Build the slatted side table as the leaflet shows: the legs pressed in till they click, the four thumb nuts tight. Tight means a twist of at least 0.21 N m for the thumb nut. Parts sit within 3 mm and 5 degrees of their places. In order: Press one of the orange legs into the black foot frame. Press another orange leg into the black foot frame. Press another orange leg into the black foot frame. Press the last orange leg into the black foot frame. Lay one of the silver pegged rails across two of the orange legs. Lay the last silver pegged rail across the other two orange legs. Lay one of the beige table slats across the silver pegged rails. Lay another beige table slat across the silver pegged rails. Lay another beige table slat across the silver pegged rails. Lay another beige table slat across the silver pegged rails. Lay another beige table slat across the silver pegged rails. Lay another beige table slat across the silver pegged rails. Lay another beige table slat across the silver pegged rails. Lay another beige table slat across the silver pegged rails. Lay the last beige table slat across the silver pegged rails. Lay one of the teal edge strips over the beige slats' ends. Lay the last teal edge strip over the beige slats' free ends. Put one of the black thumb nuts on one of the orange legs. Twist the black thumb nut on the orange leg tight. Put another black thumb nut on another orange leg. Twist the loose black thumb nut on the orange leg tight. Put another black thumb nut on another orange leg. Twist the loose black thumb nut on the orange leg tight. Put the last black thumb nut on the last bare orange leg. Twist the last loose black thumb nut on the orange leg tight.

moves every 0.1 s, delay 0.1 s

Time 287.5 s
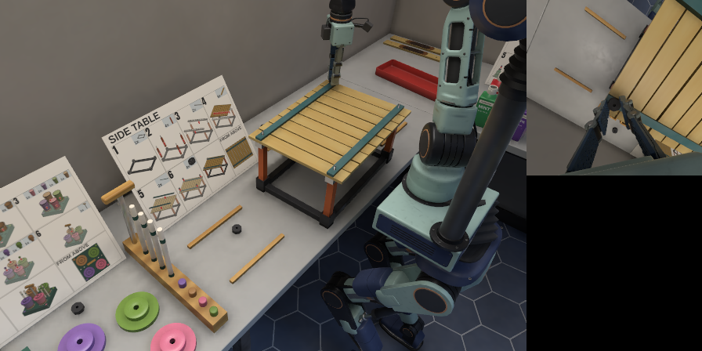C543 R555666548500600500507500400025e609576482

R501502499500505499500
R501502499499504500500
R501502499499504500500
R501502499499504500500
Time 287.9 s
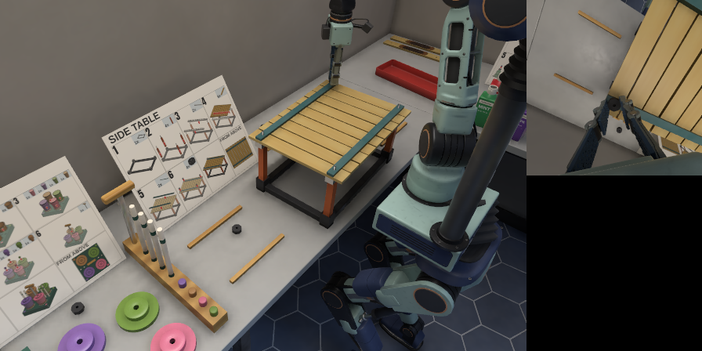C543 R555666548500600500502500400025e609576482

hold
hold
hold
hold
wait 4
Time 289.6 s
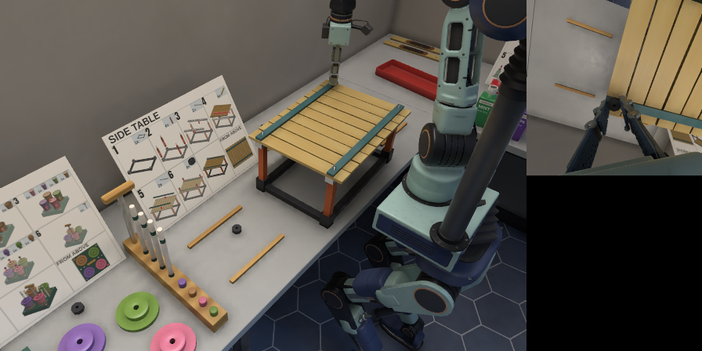C543 R555666548500600500485500401025e609576481

hold
R500500500500500500500
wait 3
R500500500500500500514
R500500500500500500513
hold
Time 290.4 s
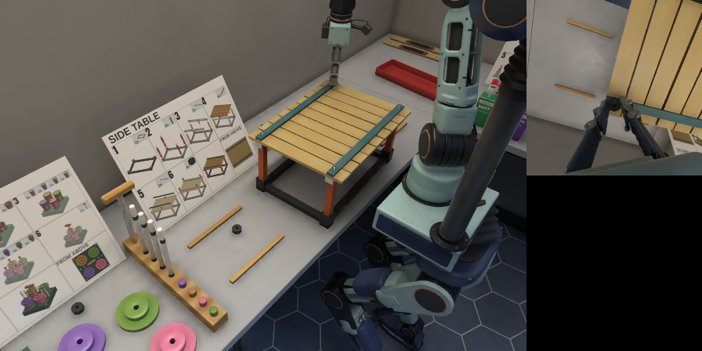C543 R555666548500600500484500401028e609576481

hold
hold
R500494499500501500500
R500487499
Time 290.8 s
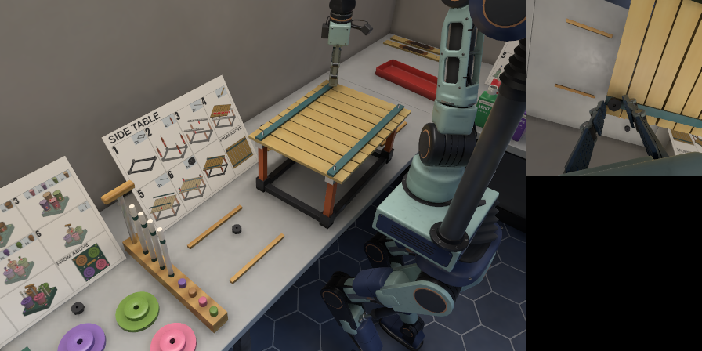C543 R555665548500600500484500401038e609576481

R497485500500494500500
R492488501499487500504
R485492502499478500500
R480496503500470500500
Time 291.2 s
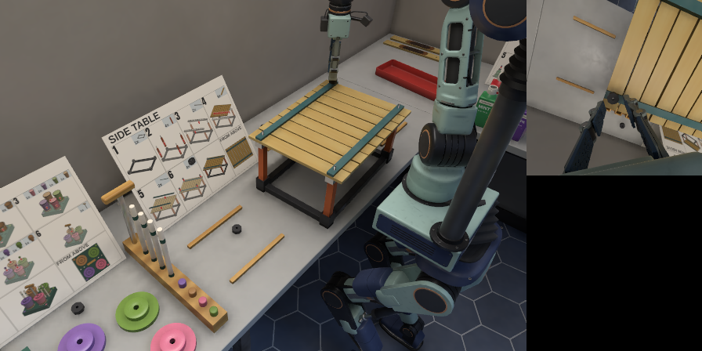C543 R552660548500600499497499400042e608576481

R476499503500465500500
R475501503500463500500e496510522
R474504504500462500500e496511523
R475506504500463500500e494511523
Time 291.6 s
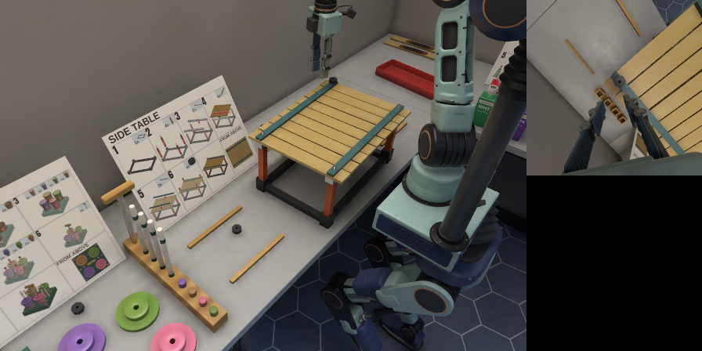C543 R541660550501600500555499417042e606581492

R475509503500463501500e494512522
R474513503500462501500e493514522
R475517504500462501500e491516523
R475519504500463501500e490517523
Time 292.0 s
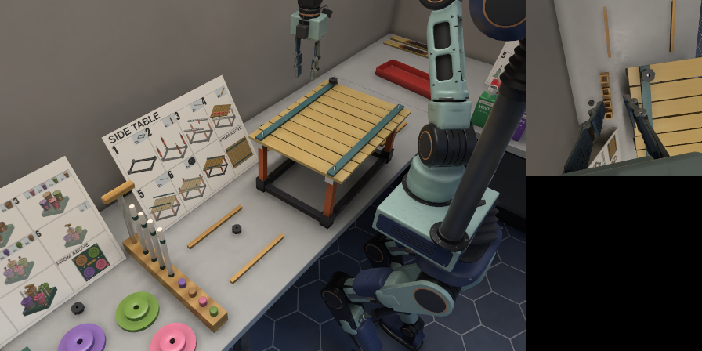C543 R530665551501600500592499460042e602587502

R475522504500463501500e489518523
R475525503500463501500e488520522
R474530503501462501500e487523523
R474533503501462501500
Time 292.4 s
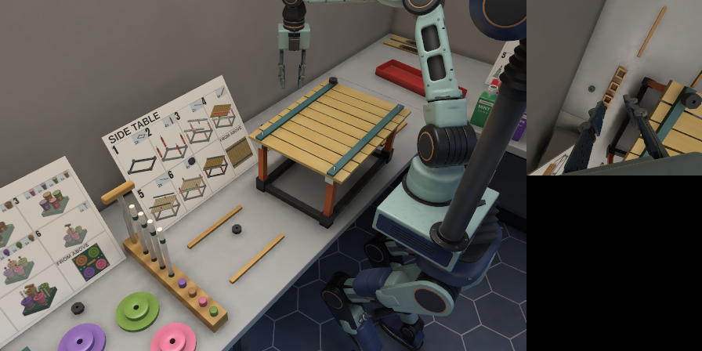C543 R520675552500600500600500508042e598593510

R475535504500463501500
R475538504500462500500
R475541504500462500500
R475542503500463501500e483533519
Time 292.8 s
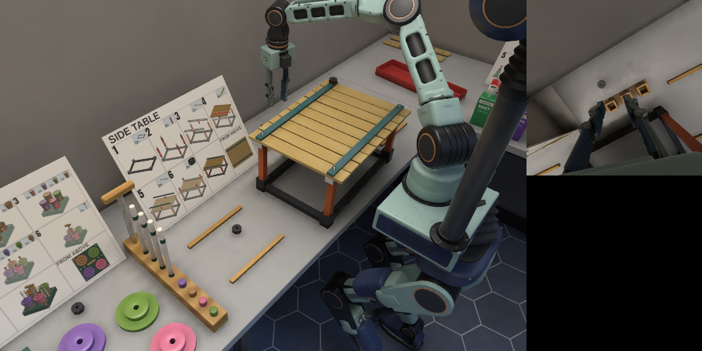C543 R509691554501600500579499561042e590606519

R479539503500468501500e486531516
R483534502501475501500e488525511
R489524501501484501500
R494517501500491501500
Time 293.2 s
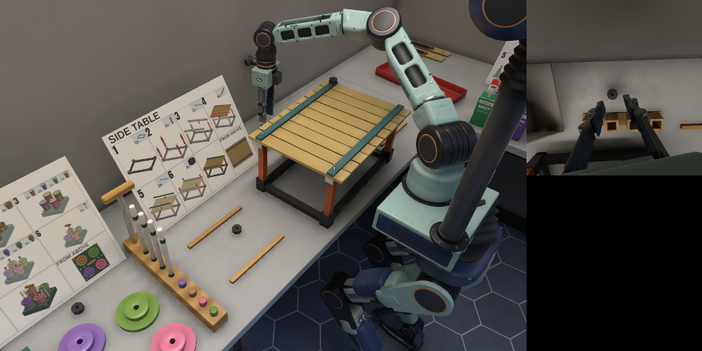C543 R500707555500600500545500589042e582619526

R497510501500495501500
R499506501
R500503500
hold
